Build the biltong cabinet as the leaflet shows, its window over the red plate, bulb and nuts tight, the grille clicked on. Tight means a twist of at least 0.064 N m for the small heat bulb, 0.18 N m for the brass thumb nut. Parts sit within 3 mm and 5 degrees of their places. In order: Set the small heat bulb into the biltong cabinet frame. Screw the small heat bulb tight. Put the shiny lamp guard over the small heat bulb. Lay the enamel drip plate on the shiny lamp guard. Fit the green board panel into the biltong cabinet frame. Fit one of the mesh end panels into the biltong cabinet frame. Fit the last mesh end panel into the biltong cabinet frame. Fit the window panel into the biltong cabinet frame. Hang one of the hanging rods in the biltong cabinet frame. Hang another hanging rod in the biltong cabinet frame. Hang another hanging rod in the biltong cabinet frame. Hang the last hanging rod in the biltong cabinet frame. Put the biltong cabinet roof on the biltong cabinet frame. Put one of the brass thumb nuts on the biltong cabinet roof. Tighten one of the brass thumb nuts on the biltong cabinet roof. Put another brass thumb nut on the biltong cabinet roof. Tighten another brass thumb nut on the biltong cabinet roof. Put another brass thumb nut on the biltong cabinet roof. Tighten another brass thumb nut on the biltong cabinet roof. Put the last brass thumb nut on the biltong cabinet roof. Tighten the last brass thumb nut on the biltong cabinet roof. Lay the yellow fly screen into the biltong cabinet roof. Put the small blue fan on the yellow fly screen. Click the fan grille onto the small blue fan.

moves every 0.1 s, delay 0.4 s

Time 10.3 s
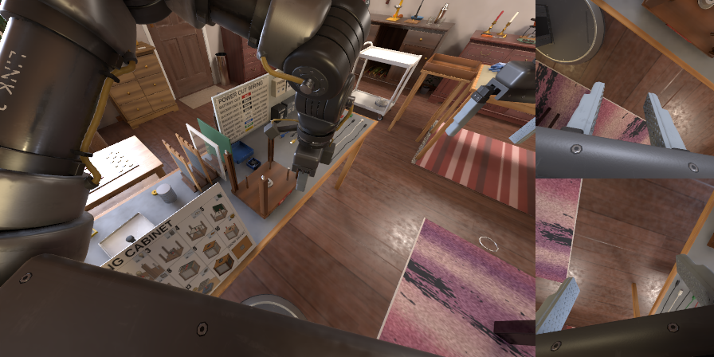C550 R614563324500600500402500521110e623494262 L524593319500600500538500593046e464500318 E512550

L448512530500494500500e454506512
L446512532500492500500e453507510
L446512532500492500500e453509508
L446513533500491501500e454511506
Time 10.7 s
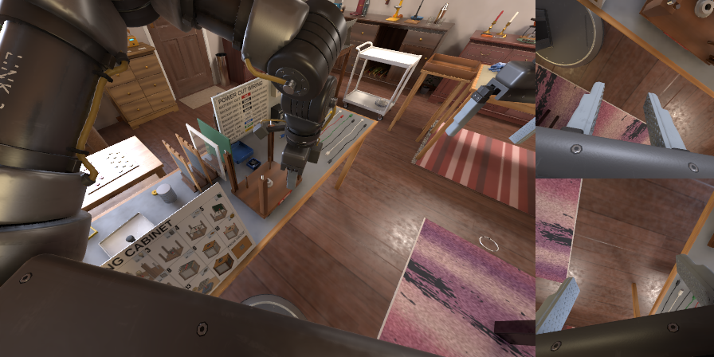C550 R614563324500600500402500521110e622494263 L516596323500600500537500593046e457501322 E512550

L448515530500491501500e458512504
L448517528500492500500e459514503
L446520523501492500500e456520503
L446524517501491500500e453528503
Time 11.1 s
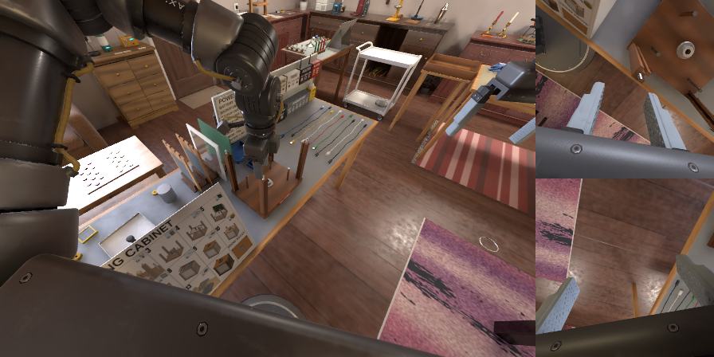C550 R614563324500600500402500521110e623494263 L494601336501600500527500596046e437505326 E512550

L449532508500491501500e456532503
L453539501500491501500e458540503
L458543493501492501500
L462545487501492500500
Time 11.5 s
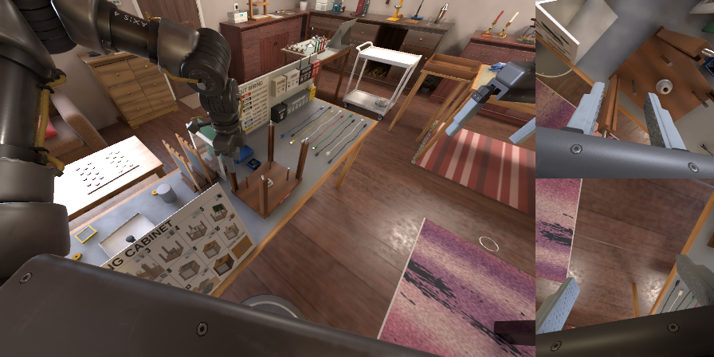C550 R614563324500600500402500521110e623494263 L472608348501600500515500599046e419511328 E512550

L469547484500493500500e470542497
L474550483500494500500
L479553484e479545497
L482553485e483545496
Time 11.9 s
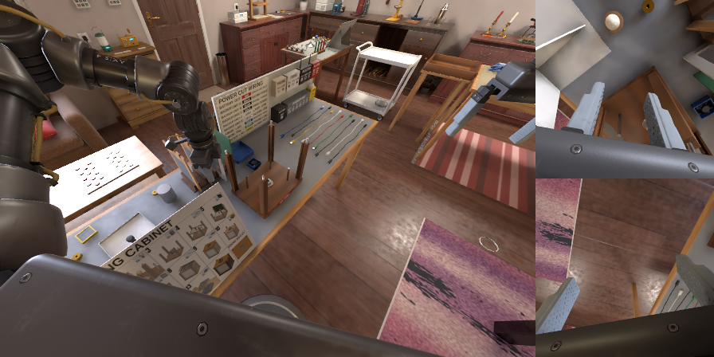C550 R614563324500600500402500521110e623494262 L452623349500600500502500600046e401527329 E512550

L488545490
L493532496
L498517499
L500505500500499500500
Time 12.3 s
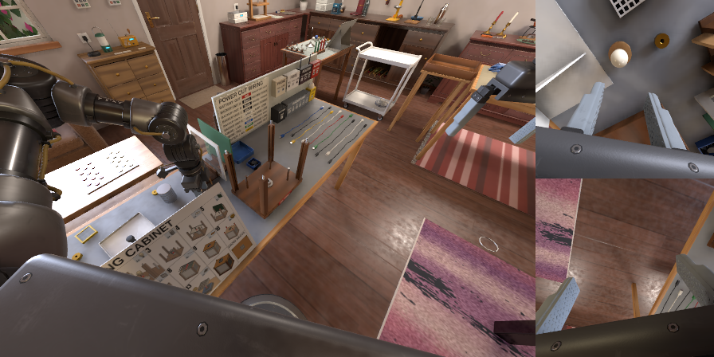C550 R614563324500600500402500521110e623494263 L441644342500600500494500600046e390544328 E512550

hold
L500499500
L500501500
L502507500
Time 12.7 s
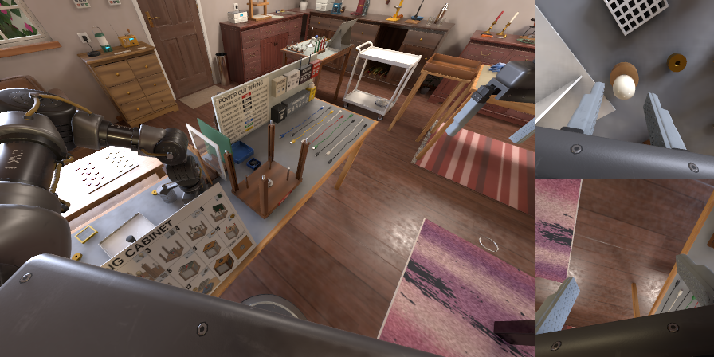C550 R614563324500600500402500521110e623494263 L437659340500600500494500600046e388556327 E512550

L504514500501501500500
L503522500
L501526500500500500500
L500522500
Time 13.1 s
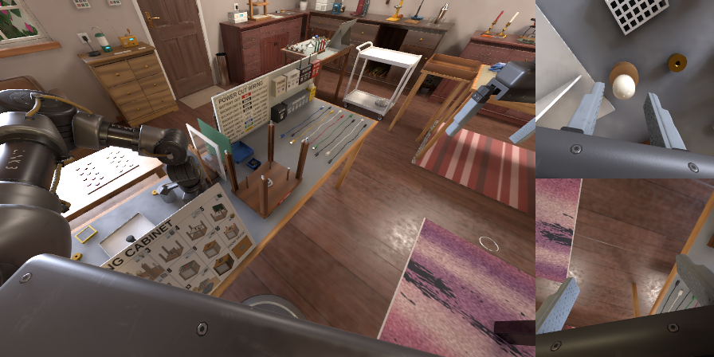C550 R614563324500600500402500521110e623494263 L437659340500600500494500600046e388556327 E512550

L499515500
L500508500
hold
hold
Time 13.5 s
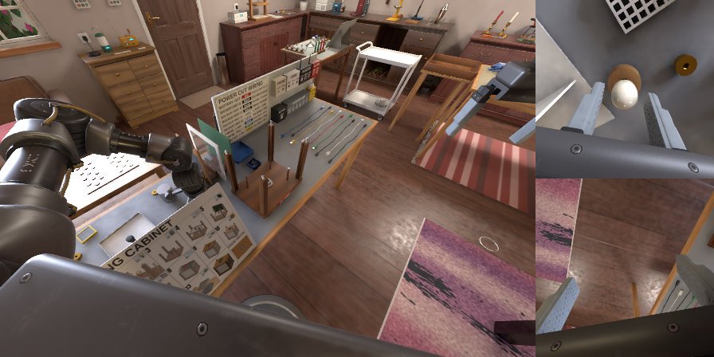C550 R614563324500600500402500521110e623494263 L438667340500600500494500600046e390562328 E512550

L500499500500500500480
hold
hold
hold
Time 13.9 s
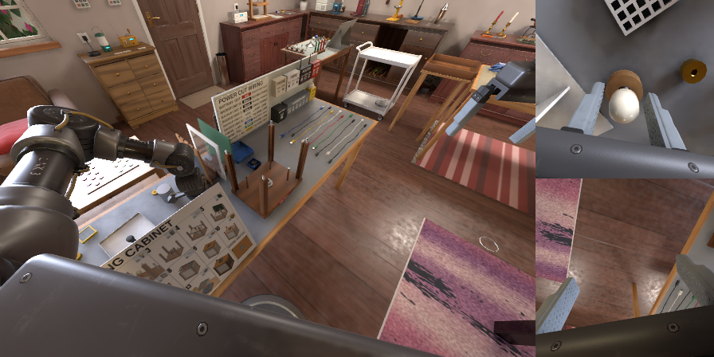C550 R614563324500600500402500521110e623494263 L438672340500600500494500600046e391565328 E512550

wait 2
L500489499500500500497e498490500
L501476499500500500497e497480500
L502460502500500500497
L503449504500499500497
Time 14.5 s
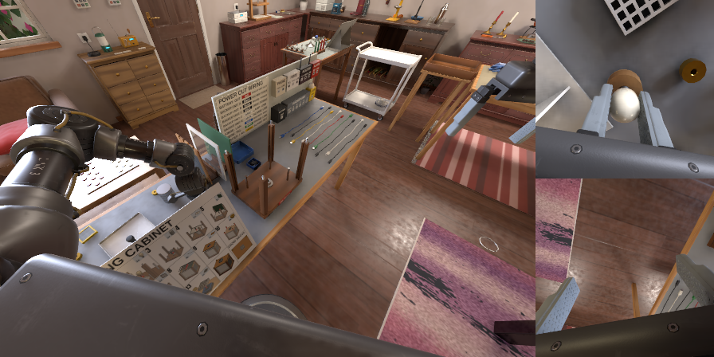C550 R614563324500600500402500521110e623494263 L438671340500600500494500600029e391564328 E512550

L505441508500496500497
L509438512500491500497
L520443515500483500497e516462504
L533451515499477500497e527466510
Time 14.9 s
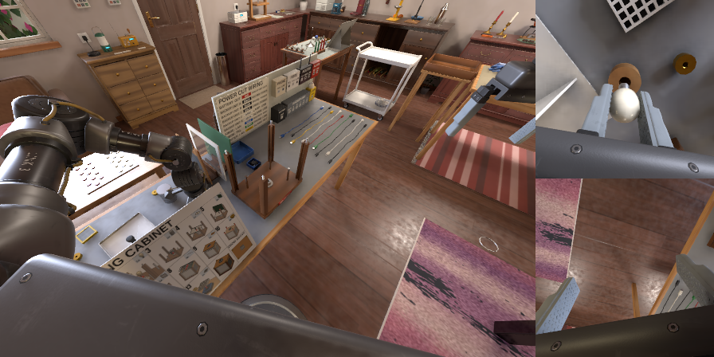C550 R614563324500600500402500521110e623494263 L438662340500600500494500600028e390558328 E512550

L545461513499473501497
L552470511499472501497e548476517
L558481512500472500497e557480517
L560491516500472500497e559490516
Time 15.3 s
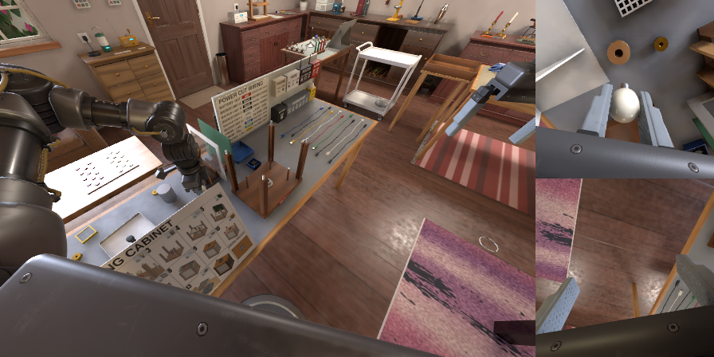C550 R614563324500600500402500521110e623494263 L443638345501600501481499598028e390543327 E512550

L559502520500472499497e559503515
L556511525500472499500
L551520531501472499500
L545527536501473500500
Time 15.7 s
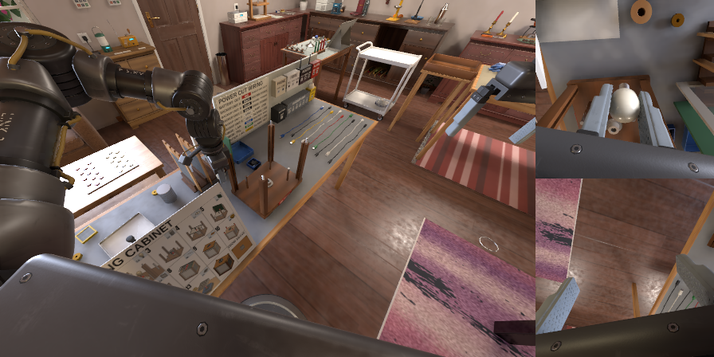C550 R614563324500600500402500521110e623494263 L463625350500600501444499583028e410532334 E512550

L537533539501474500500
L529537539501477499500
L518537531501484499500
L508536522502492500500
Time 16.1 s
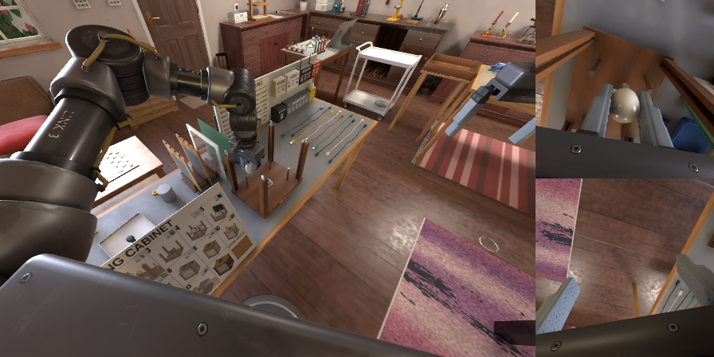C550 R614563324500600500402500521110e623494263 L487628360500600500416500554028e434537339 E512550

L502532512
L500527505501500500500
L499515501
L499506500
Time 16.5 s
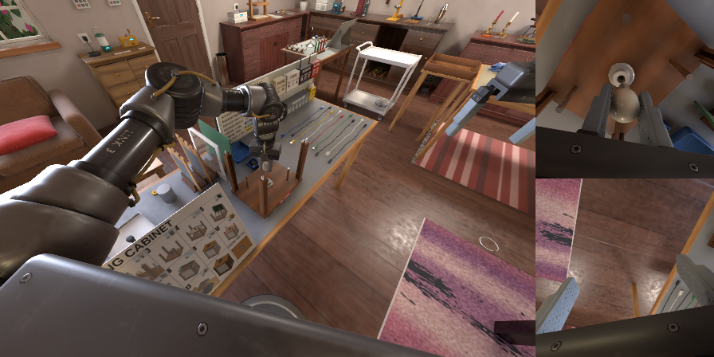C550 R614563324500600500402500521110e622494262 L500643374500600499403500525028e454551340 E512550

hold
hold
L499501501500497500500
L499502501500495500500
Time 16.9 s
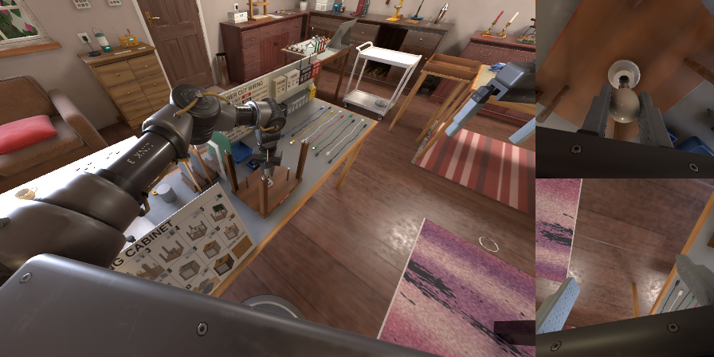C550 R614563324500600500402500521110e623494263 L501653377500600500403500522028e460560339 E512550

L500502501500494500500
L500502500500493500500
L501502500500493500500
L500502500500493500500
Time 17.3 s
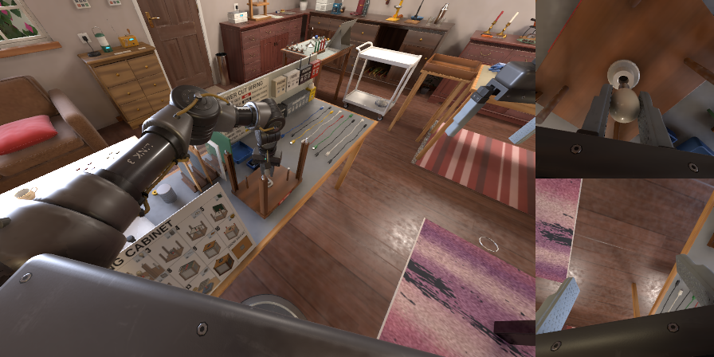C550 R614563324500600500402500521110e623494263 L501654378500600501402500521028e459560339 E512550

L500502501500493500500
L500504501500494500500
L500508500500495500500
L500512500
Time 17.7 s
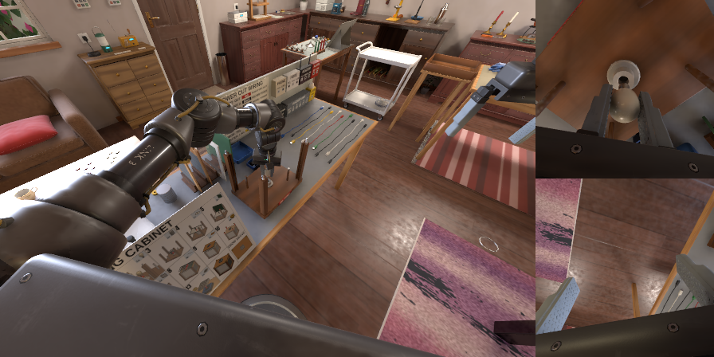C550 R614563324500600500402500521110e623494263 L501655378500600500401500511028e460561339 E512550

L501511500
L500507500
L500506501
L501505501
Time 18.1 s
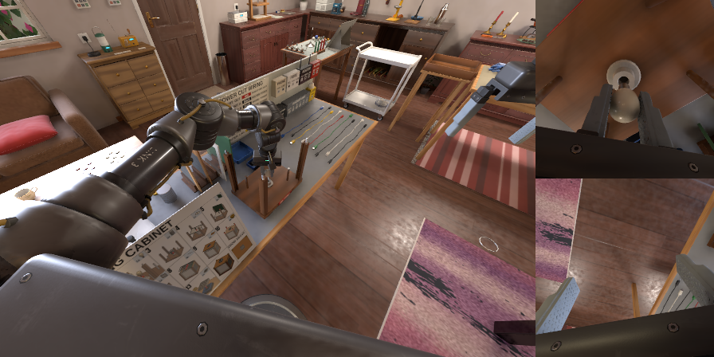C550 R614563324500600500402500521110e623494263 L501657378500600500400500503028e461564338 E512550

L501504500
hold
hold
hold
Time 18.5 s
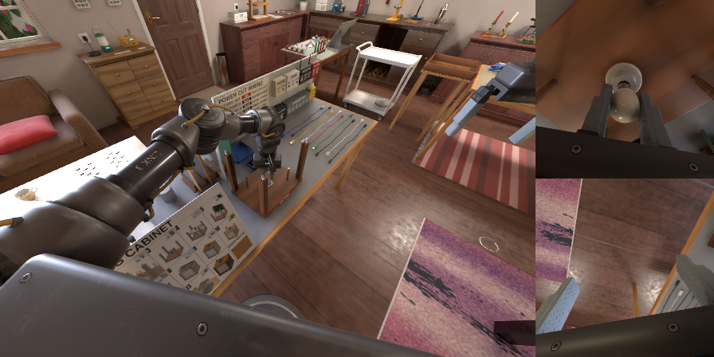C550 R614563324500600500402500521110e623494263 L501661378500600500400500502028e462566338 E512550

L500500501500522500505
L499500501500546500500
L499500502500557500500
L499500502500558500500
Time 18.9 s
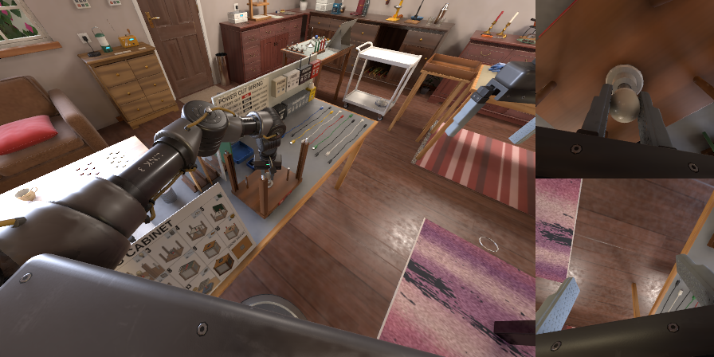C550 R614563324500600500402500521110e623494263 L501662378500600500400500502028e463567338 E512550

L499499502500557500500e500496500
L500499502500557500500
L500499501500557500500e501498500
L500500501500557500500e501500499
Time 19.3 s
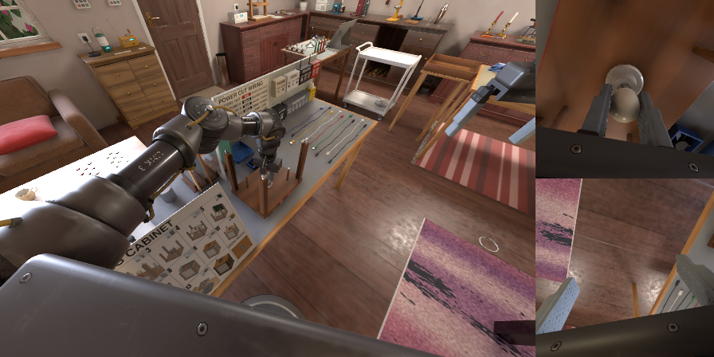C550 R614563324500600500402500521110e623494263 L501662378500600500414500552028e463565338 E512550

L500500501500557500500e501501500
L500500501500557500500e501500500
L500500501500557500500e501501500
L500500501500557500500e501501500
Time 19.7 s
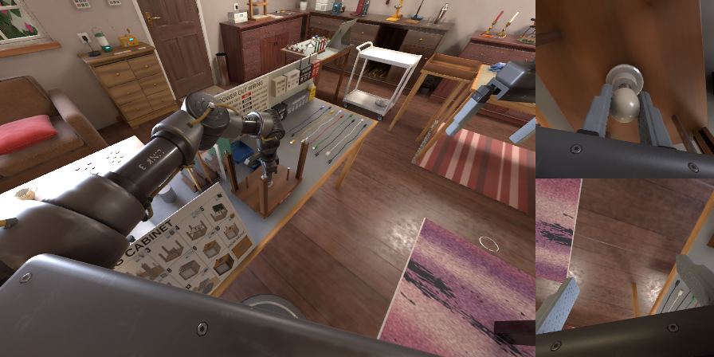C550 R614563324500600500402500521110e623494263 L501662378500600500480500598028e464563338 E512550

L500499501500557500500e500502500
L500499501500558500500
L500500500500558500500e501497500
L500500500500557500500e501501500
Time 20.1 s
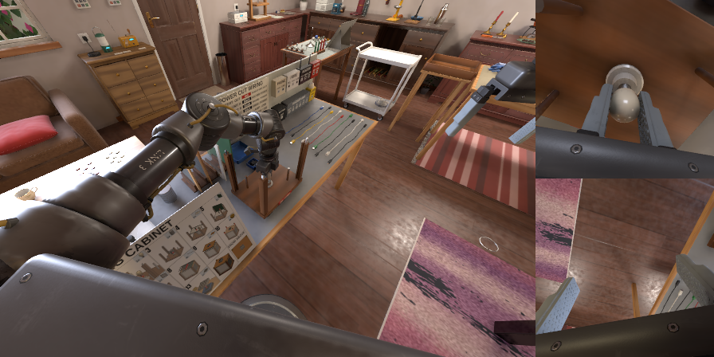C550 R614563324500600500402500521110e623494263 L501662379500600500558500581028e464563338 E512550

L500499500500556500500e500501500
L500499500500557500500e499500499
L499499500500557500500e500499500
L499499500500557500500e500499500
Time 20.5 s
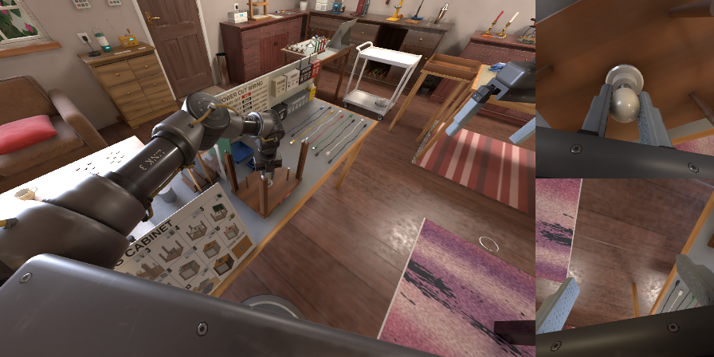C550 R614563324500600500402500521110e623494263 L501662379500600500599500511028e464563338 E512550

L499499500501557500500e499499501
L499499500500557500500e500499500
L499500500500557500500e500498500
L500500499500557500500e499500499
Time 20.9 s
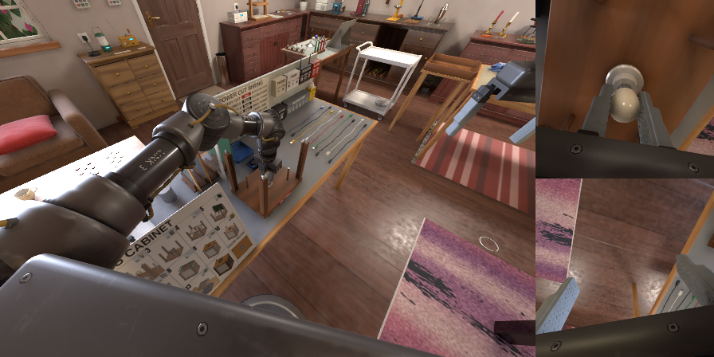C550 R614563324500600500402500521110e623494263 L501662379500600500576500435028e464563338 E512550

L500500499500558500500
L500500499500549500515
L500500500500511500511
L500500500500469500500
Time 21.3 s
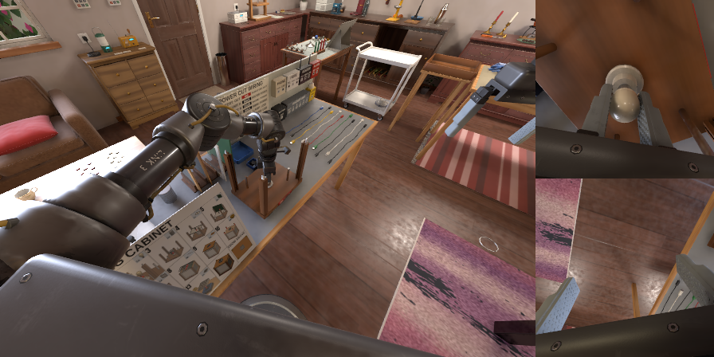C550 R614563324500600500402500521110e623494263 L502662379500600500504500400028e464563338 E512550

L500499500500446500500
L499500501500442500500
L499500501500442500500
L499500501500442500500
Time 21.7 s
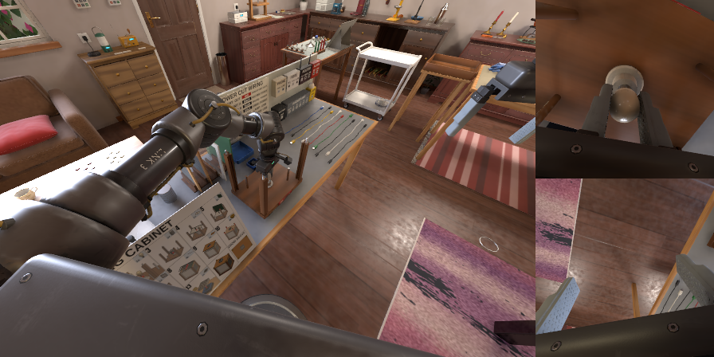C550 R614563324500600500402500521110e623494263 L502662378500600500449500414031e465561338 E512550

L500500500500442500500
L500500500500442501500
L499501500500443500500
L500501500500442500500e501505499
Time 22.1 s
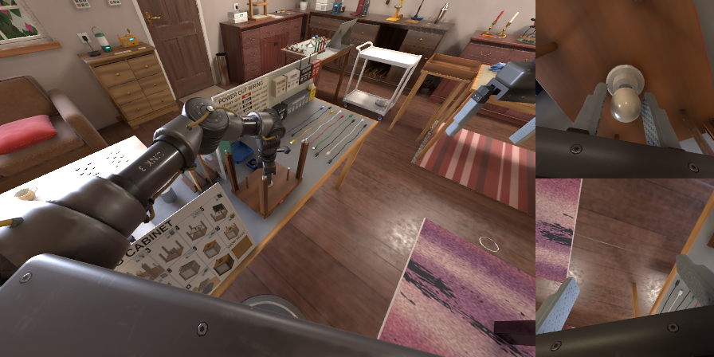C550 R614563324500600500402500521110e623494263 L502662379500600500526500403039e463566338 E512550

L499500500500442500500
L500499499500442500500e500500501
L499500499500443500500
L500500500500442500500e501499500
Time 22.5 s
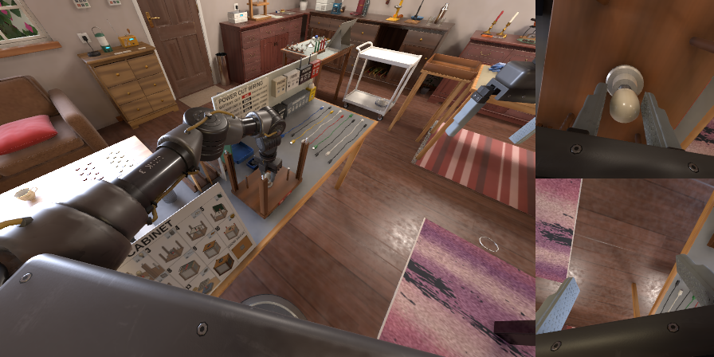C550 R614563324500600500402500521110e623494263 L501662379500600500589500455039e463571337 E512550

L500501500500442500500e502498500
L500500500500442500500e501496501
L500500499500442500500
L500499499500443500500e499501500
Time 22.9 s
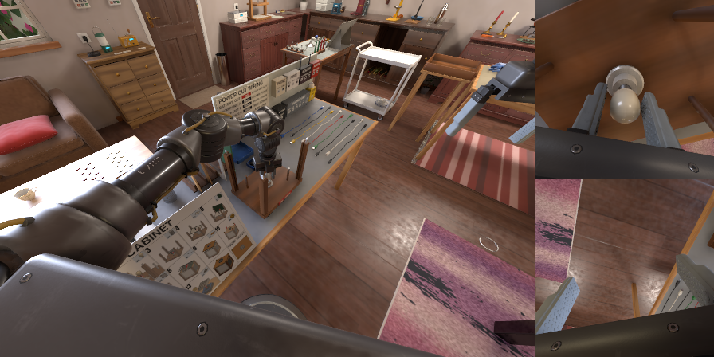C550 R614563324500600500402500521110e623494263 L501662379500600500593500536039e463572337 E512550

L499500499500443500500e499500500
L499499500500442500500e499498500
L499500500500442500500e500499500
L500499500500445500500
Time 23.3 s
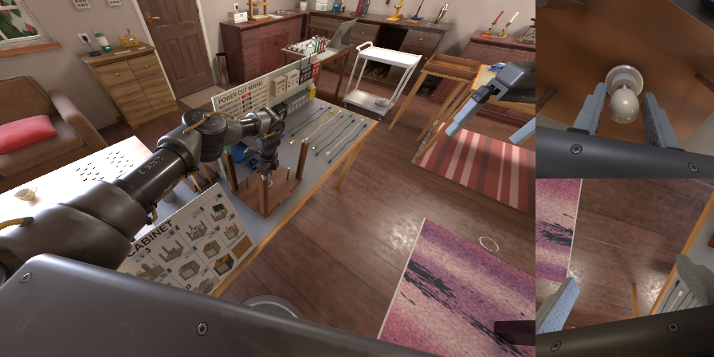C550 R614563324500600500402500521110e623494263 L501662379500600500535500594039e463572337 E512550

L501499499500465500500
L500500499500487500500
hold
hold
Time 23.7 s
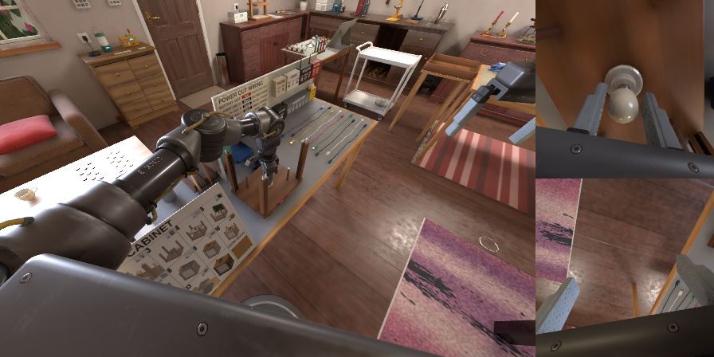C550 R614563324500600500402500521110e623494263 L501662379500600500455500589039e462572337 E512550

L500500500500522500485
L500500500500545500500e500491502
L500499500500555500500
L500499500500556500500
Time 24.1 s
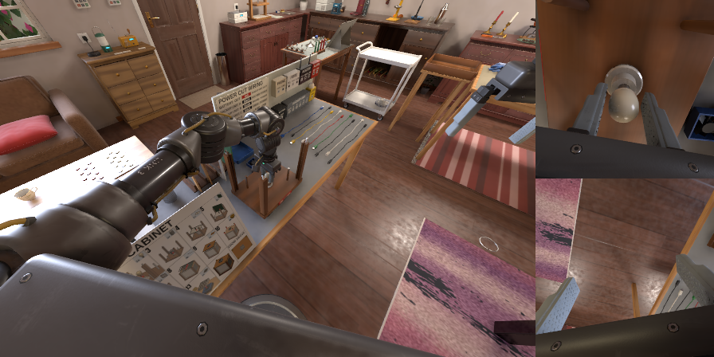C550 R614563324500600500402500521110e623494263 L501662378500600500429499571039e462573337 E512550

L500499501500555500500
L500499501500556500500e503487501
L500499500500556500500
L500499500500556500500
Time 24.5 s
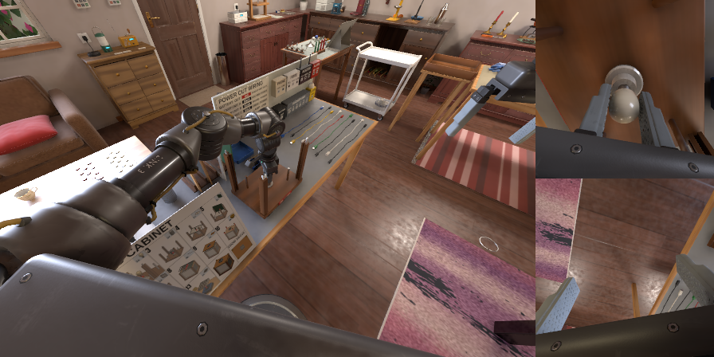C550 R614563324500600500402500521110e623494263 L501662378500600500474500596029e462570337 E512550

L500499500500556501500e503495499
L500499500500555501500e502501498
L500499500500555500500
L500499500500556500500e501499500
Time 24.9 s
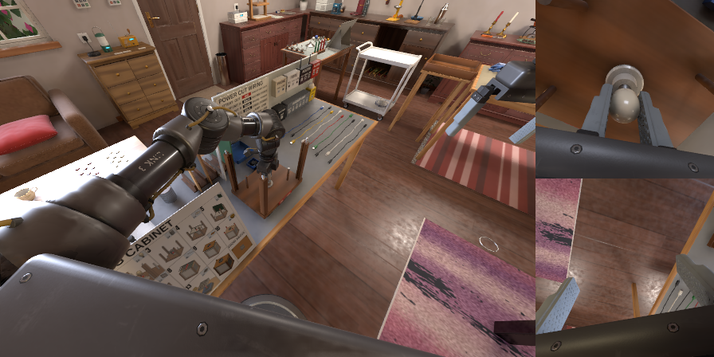C550 R614563324500600500402500521110e623494263 L501662379500600500551500586028e463565338 E512550

L500499500500556500500e501500500
L500499500500556500500e500501500
L500499500500556500500e502498500
L500499500500557500500e500500499
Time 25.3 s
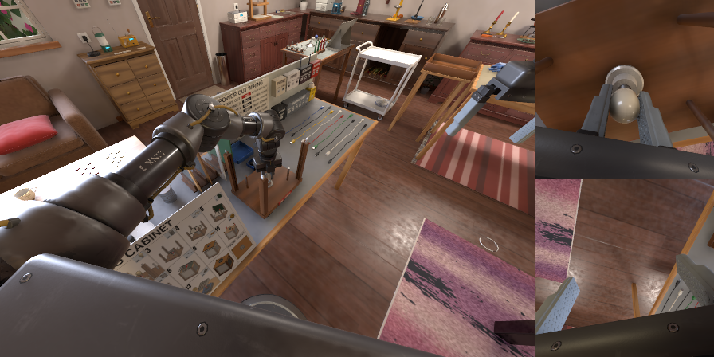C550 R614563324500600500402500521110e623494263 L501662379500600500597500523028e464564338 E512550

L500499500500556500500e500500499
L500499500500555500500e499501499
L500499500500556500500
L499499500500556500500e499500500
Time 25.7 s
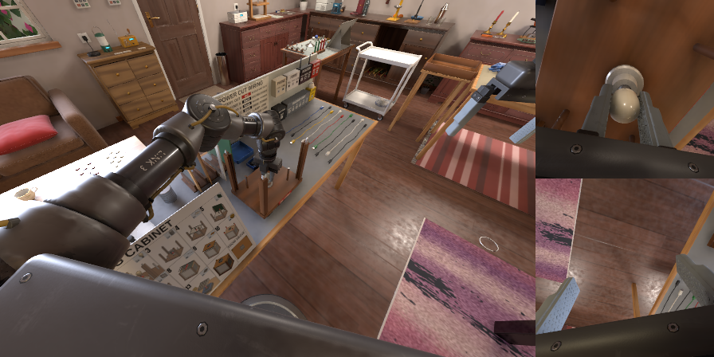C550 R614563324500600500402500521110e623494263 L501662379500600500584500445028e464564337 E512550

L499499500500556500500e499501500
L499499500500548500514
L500499501500510500511
L500499501500469500500
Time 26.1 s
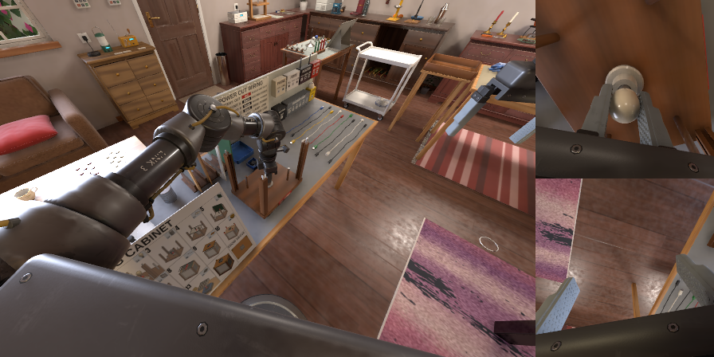C550 R614563324500600500402500521110e623494263 L502663379500600500518500402028e464564337 E512550

L500500500500447500500
L499500500500442500500
L500500500500442500500
L500500500500442500500
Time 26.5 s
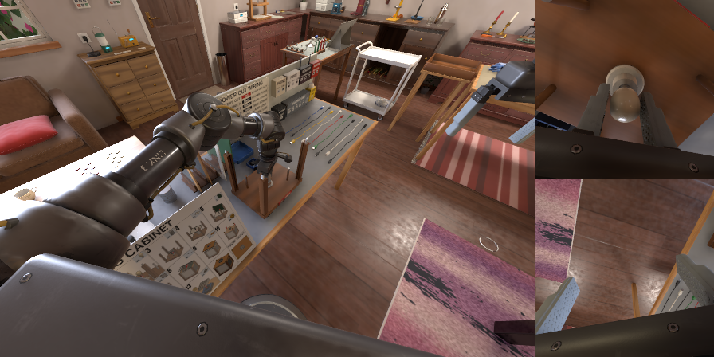C550 R614563324500600500402500521110e623494263 L501662379500600500463500407041e464563338 E512550

L500500500500442500500
L499500500500443500500
L499501500500443500500e499504500
L499500500500442500500
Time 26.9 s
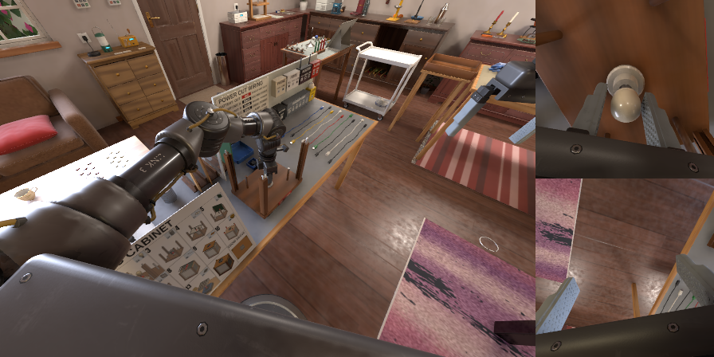C550 R614563324500600500402500521110e623494263 L502662379500600500541500409039e464568337 E512550

L499499499500442500500e498500501
L499500499500442500500e498499501
L500500500500443501500e502498499
L500500500500442501500e503500499
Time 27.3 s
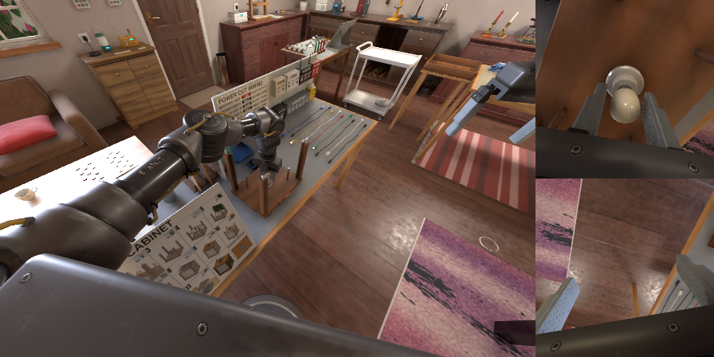C550 R614563324500600500402500521110e623494263 L501662379500600500595500469039e463572337 E512550

L500499500500442500500e500500500
L500499500500443500500
L500500499500443500500e501499500
L500501499500441500500
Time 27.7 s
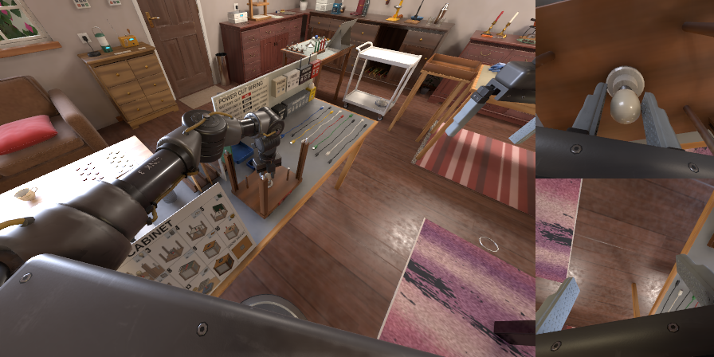C550 R614563324500600500402500521110e623494263 L501662379500600500587500550039e463572337 E512550

L500501500500442500500e499499499
L500501500500442500500
L500500500500442500500e499500499
L499500499500441500500e499498501
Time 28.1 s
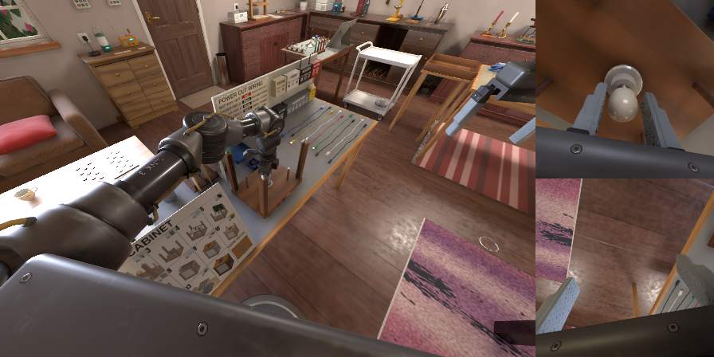C550 R614563324500600500402500521110e623494263 L501662379500600500521500598039e463572337 E512550

L500499500500442500500
L500499500500442500500e499499499
L500500499500442500500
L500499500500446500500
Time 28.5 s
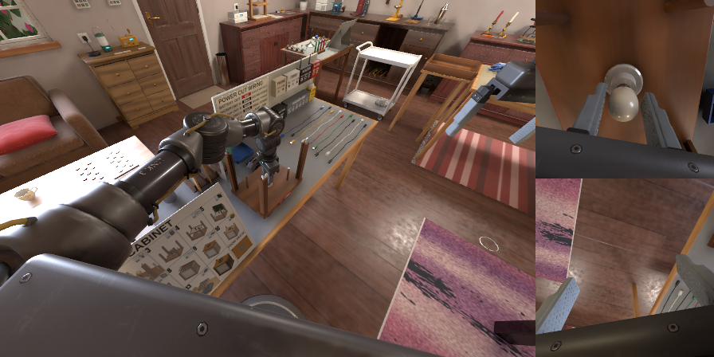C550 R614563324500600500402500521110e623494263 L501663379500600500441500581039e463573337 E512550

L500501499500465500500
L500500500500487500500
hold
hold
